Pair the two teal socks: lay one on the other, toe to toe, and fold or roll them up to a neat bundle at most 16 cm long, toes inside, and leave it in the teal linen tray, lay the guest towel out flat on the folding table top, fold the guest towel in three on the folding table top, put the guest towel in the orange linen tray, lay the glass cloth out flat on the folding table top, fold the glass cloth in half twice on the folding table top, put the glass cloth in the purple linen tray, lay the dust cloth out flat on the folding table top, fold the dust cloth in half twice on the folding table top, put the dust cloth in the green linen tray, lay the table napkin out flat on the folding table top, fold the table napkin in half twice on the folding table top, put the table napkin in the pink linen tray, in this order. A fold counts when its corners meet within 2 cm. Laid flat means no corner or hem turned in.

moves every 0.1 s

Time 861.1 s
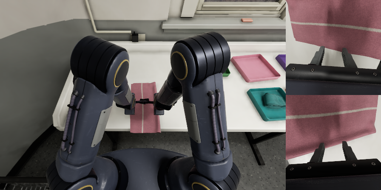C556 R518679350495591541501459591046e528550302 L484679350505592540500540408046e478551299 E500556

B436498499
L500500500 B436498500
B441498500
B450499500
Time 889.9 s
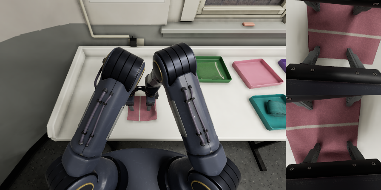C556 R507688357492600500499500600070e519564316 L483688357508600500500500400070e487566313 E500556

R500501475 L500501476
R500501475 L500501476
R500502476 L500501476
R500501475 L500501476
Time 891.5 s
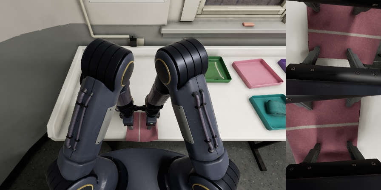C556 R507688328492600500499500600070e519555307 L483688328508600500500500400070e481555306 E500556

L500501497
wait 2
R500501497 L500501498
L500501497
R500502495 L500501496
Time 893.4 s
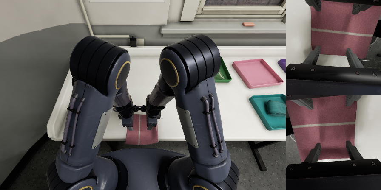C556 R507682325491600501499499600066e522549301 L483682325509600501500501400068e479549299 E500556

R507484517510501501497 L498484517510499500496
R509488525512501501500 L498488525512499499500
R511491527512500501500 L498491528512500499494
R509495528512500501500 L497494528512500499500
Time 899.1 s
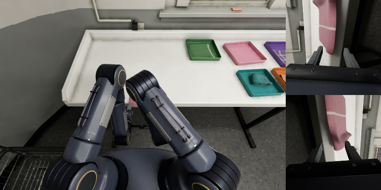C556 R514687352490539592500408539059e499592319 L480689353511539592500592461054e470598336 E500556

L501500499502500500496
hold
hold
hold
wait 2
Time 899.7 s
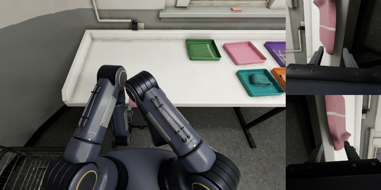C556 R514687352490538592500407538056e498593319 L481689353511537592500593462050e470599336 E500556

R500500501 L500500501
R499500503500500500503 L500500503500500501503
R499500505 L499499504
R499500505 L499499505
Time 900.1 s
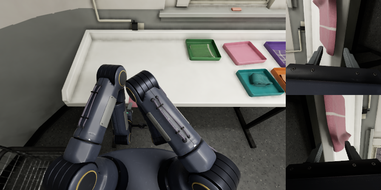C556 R513687354490538592500407538059e498592319 L480689354510537592500593462053e470599336 E500556

R499501506501500500495 L499500506500500500495
R499501506501500500494 L500500506500500500494
R499501506 L500499506
R499500506 L501499506499500500490
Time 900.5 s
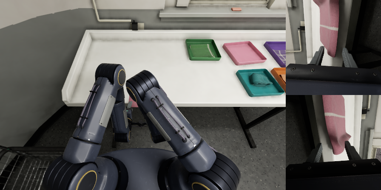C556 R513688357489537592500407537056e499593320 L480690357510538592500593462043e469597336 E500556

R500499507 L501500506
R501499508500500500496 L501499506500500500500
R500500508 L500499506
R499500507500500501492 L500499506500500500492
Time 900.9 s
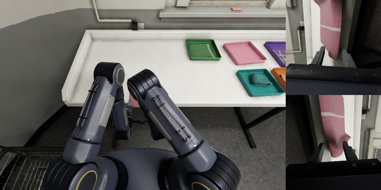C556 R513688361489537592500407537043e500592320 L480689360510538592500592462037e469596336 E500556

R499501504 L500500504
R500501500500500500492 L500499501500500500492
R501501496 L500497498
R500500494500500500492 L500495496500500500492
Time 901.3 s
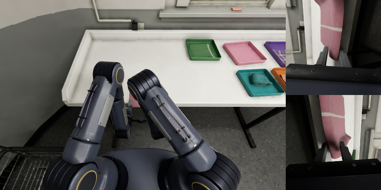C556 R513688361489537592500407537033e500592320 L480689361510538592500592462027e468595335 E500556

L500495496
R500498497500500500492 L500495497501500500492
hold
R500499499500500500492 L501499499500500500495
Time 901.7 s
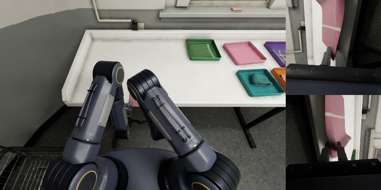C556 R513688360489537592500407537013e500592320 L480688360510538592500593462005e468594335 E500556

hold
R500499499500500500495 L500499499500500500497
L500499499
R501499499500500500497
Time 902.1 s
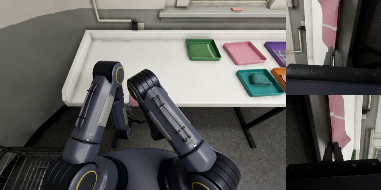C556 R512688360489537592500407537004e500592320 L480687360510538592500593462004e468593335 E500556

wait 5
R501500499
hold
hold
hold
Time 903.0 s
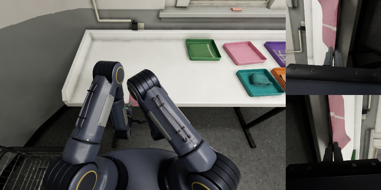C556 R513688360489537592500407537003e500592320 L480688360510538592500593462004e468594335 E500556

R501494500497500500500 L500495500497500500500
R500488502494500500500 L500490502493500500500
R500481506490500500500 L500484505490500500500
R500479509487500500500 L500481508488500500500e477451484
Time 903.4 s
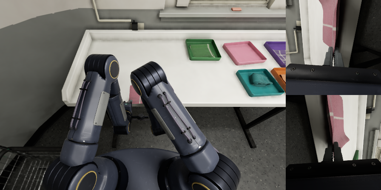C556 R513683362489547588500412547003e503582319 L480683362511547588500588453003e465584333 E500556

R500478513486500500500 L501479512486500500500e475448478
R500478514487500500500 L500478515486500500500e476450474
R501479515488500500500 L501478516488500500500e481458474
R500480515490500501500 L500479515490500501500e485467476
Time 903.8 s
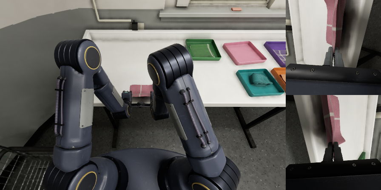C556 R513675367489560579500420561003e516562313 L480676368511560579500579439003e456564323 E500556

R501480517491500500500 L500480516491500501500
R501480518492500500500 L500480517492500500500
R500480518492500500500 L500481517492500500500
R500480517492500500500 L500481518492500500500
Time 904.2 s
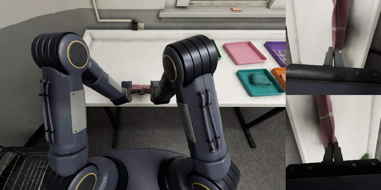C556 R512666376489570570500429571003e524553307 L480667376510571570500570429003e453554314 E500556

R500480517494500500500 L500481518494500500500
R501480518496500500500 L500481518496500500500
R501481518497500500500 L500481518497500500500
R501482518498500500500 L500481518497500500500
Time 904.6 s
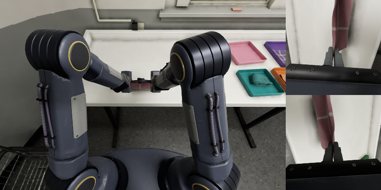C556 R513659384489575566500434575003e527549304 L480659384511575565500566425003e457549308 E500556

R500481518498500500500 L500481517
R500480517498500500500 L500480516498499500500
R500478516 L500479515
R501478514 L501478514
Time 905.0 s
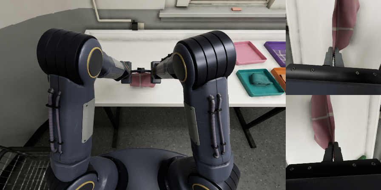C556 R512650391489576564500436577003e527547302 L480651391510576564500564423003e465547303 E500556

R501477512 L500478513
R500476511 L500476512
R500475509 L500474509
R499475507501501500500 L500474507501500500500
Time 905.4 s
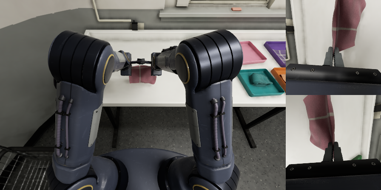C556 R513641395489576564500435576003e528545299 L480641395510576564500564423003e472546298 E500556

R500474506502501500500 L500474506502500500500e510497490
R500474505502500500500 L499475505502500500500e509497490
R501479503502500500500 L500480503502500500500
R500485501 L500485501
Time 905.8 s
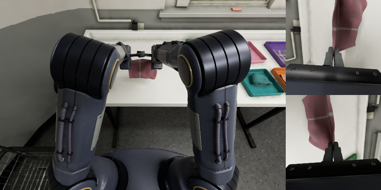C556 R513632398489574566501434575003e528543295 L480632398510575566500566425003e475544294 E500556

R500492500501500500500 L499492500
hold
hold
R500499499
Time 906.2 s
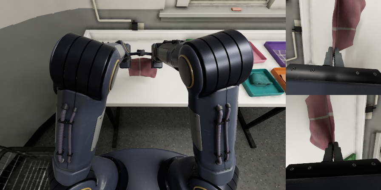C556 R513631398489574567500433574003e528543294 L480631398510574566500566425003e476544293 E500556

hold
hold
hold
R500499499
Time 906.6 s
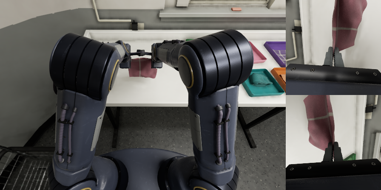C556 R512630398489574567500433574003e528543294 L480631398510574566500566425003e475544293 E500556

L499499498
hold
hold
L500500499
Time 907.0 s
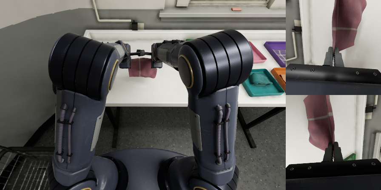C556 R512630398489574567500433574003e528543294 L480631398510574566500566425003e475544293 E500556

R500499499
hold
hold
hold
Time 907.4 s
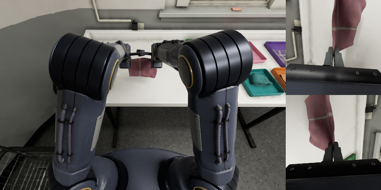C556 R512630398489574567500433574003e528543294 L480631398510574566500566425003e475544293 E500556

hold
B500499500
B501496500
B503490500
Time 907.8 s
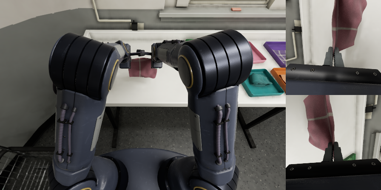C556 R513630398489574567500433574003e528543295 L480631398511574566500566425003e475544293 E500556

B504485500
B506479500
B507474500
B509468500
